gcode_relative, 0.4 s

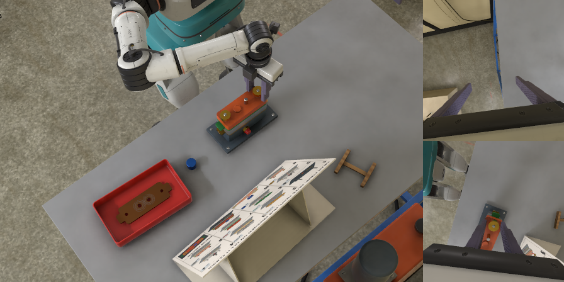R 438 -118 1042, 0 0 -100, 99 17 0, 41. L 493 453 1059, 0 0 -100, 0 -100 0, 128. Base. Camera 1082 -727 2562, -36 24 -90, 65 76 -6

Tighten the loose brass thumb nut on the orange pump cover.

T1 G91 G1 X0.0 Y0.0 Z0.0 A-0.1 B-0.1 C46.9 S40.9
